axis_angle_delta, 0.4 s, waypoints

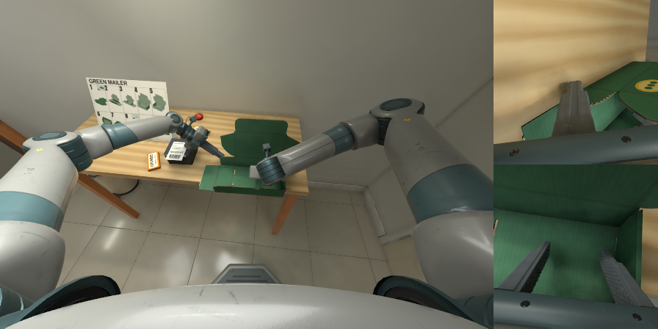R 543 -81 858, 51 -4 -86, -8 -100 0, 80. L 659 126 860, -9 -71 -70, -2 -70 71, 0. Base. Head 0 52. Camera 132 1 1472, 61 0 -79, 0 -100 0

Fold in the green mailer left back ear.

right position: 0.0 -0.1 -2.4; rotation: -0.09 -1.00 0.01 1.4
left position: -0.1 -1.0 -0.1; rotation: -0.65 0.55 0.52 0.6
base: 0.0 0.0 0.0
head: -0.1 0.0
